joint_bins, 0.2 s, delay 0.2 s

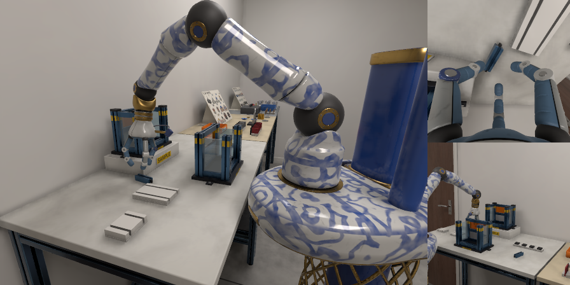R joints 12 49 -37 86 44 60 -113, 519 -277 74, 12 13 -98, 65 74 17, 51, tips 0 -36 147, 28 16 147, -27 16 147. Torso joints 594. Base. Camera 419 466 355, -20 -94 -28, -98 21 1

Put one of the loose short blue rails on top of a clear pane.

130 132 131 129 130 123 126 78 128 131 128 128 128 128 128 127 128 128 128 128 128
